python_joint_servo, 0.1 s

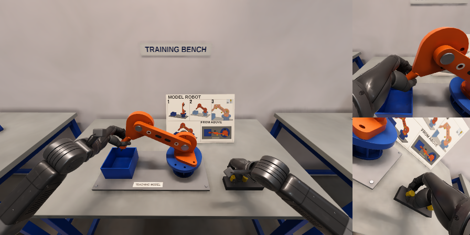R joints 30 50 -31 126 33 -86 46, 441 -246 852, 0 0 -100, 100 -1 0, 11, tips 15 35 124, 24 60 125, 6 61 126, -10 40 60, -21 40 54. L joints 32 47 -18 124 37 -64 70, 526 204 993, 40 -55 -74, -91 -31 -26, 15, tips 15 -34 124, 22 -62 125, 4 -66 125, -12 -72 121, -29 -63 109. Torso joints 258. Base. Head 0 29. Camera 119 -1 1368, 84 0 -54, 0 -100 0
right.servo_j([0.521, 0.879, -0.535, 2.207, 0.583, -1.501, 0.812])
right.gripper.move(0.011)
right.move_thumb(0.015, 0.035, 0.124)
right.move_index(0.024, 0.060, 0.125)
right.move_middle(0.006, 0.061, 0.126)
right.move_ring(-0.010, 0.040, 0.060)
right.move_little(-0.021, 0.040, 0.054)
left.servo_j([0.554, 0.818, -0.309, 2.170, 0.639, -1.119, 1.215])
left.gripper.move(0.015)
left.move_thumb(0.015, -0.034, 0.124)
left.move_index(0.022, -0.062, 0.125)
left.move_middle(0.004, -0.066, 0.125)
left.move_ring(-0.012, -0.072, 0.121)
left.move_little(-0.029, -0.063, 0.109)
torso.move(0.258)
base.move(0.000, 0.000, 0.000)
head.move(-0.002, 0.498)

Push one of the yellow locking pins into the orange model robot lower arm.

right.servo_j([0.527, 0.879, -0.533, 2.208, 0.589, -1.506, 0.810])
right.gripper.move(0.000)
right.move_thumb(0.018, 0.060, 0.114)
right.move_index(0.022, 0.048, 0.121)
right.move_middle(0.005, 0.047, 0.119)
right.move_ring(-0.010, 0.040, 0.059)
right.move_little(-0.021, 0.040, 0.053)
left.servo_j([0.552, 0.821, -0.304, 2.167, 0.649, -1.118, 1.215])
left.gripper.move(0.000)
left.move_thumb(0.018, -0.066, 0.109)
left.move_index(0.020, -0.043, 0.118)
left.move_middle(0.005, -0.058, 0.122)
left.move_ring(-0.012, -0.066, 0.120)
left.move_little(-0.023, -0.064, 0.109)
